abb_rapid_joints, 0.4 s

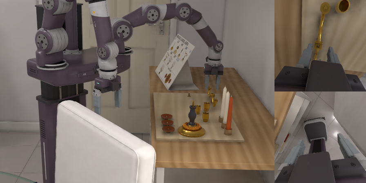R joints -14 14 29 122 0 14 13, 327 -122 197, 0 0 -100, 0 -100 0, 94. L joints 63 64 11 64 0 42 -110, 295 642 105, 0 -1 -100, -73 -68 1, 44. Torso joints 807. Base. Camera 1423 -1092 751, -66 68 -32, 71 70 2
T_ROB_R: MoveAbsJ [-13.7,14.4,29.5,122.0,0.3,14.1,13.4], vmax, fine, tool0;
T_ROB_R: g_MoveTo 94.0;
T_ROB_L: MoveAbsJ [62.6,63.8,10.8,63.8,0.0,42.0,-109.6], vmax, fine, tool0;
T_ROB_L: g_MoveTo 43.9;
Set_torso [806.9];
Set_base [0.0,0.0,0.0];

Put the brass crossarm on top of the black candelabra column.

T_ROB_R: MoveAbsJ [-13.7,14.5,29.5,122.0,0.2,14.1,13.5], vmax, fine, tool0;
T_ROB_L: MoveAbsJ [63.3,65.7,10.1,61.6,-0.3,42.6,-109.8], vmax, fine, tool0;
